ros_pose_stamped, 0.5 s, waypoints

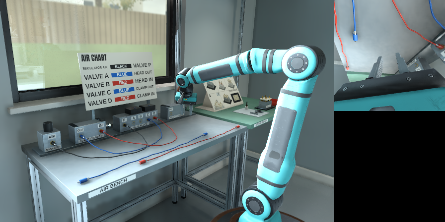R 560 -100 118, 21 -35 -91, 86 50 1, 36. Camera -278 1014 483, 64 -73 -25, -75 -66 1
pose: {position: {x: 0.5596, y: -0.0998, z: 0.1177}, orientation: {x: 0.488, y: 0.847, z: -0.101, w: 0.182}}
gripper: {position: 0.0359}

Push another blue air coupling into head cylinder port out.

pose: {position: {x: 0.4655, y: -0.1120, z: 0.0823}, orientation: {x: 0.687, y: 0.696, z: -0.145, w: 0.149}}
